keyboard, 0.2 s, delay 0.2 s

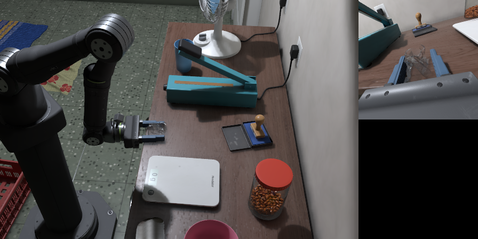R -56 928 896, 100 0 3, 3 0 -100, 53. Camera 1759, 0 70 72, 100 0 0

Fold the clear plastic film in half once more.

> s4 z16
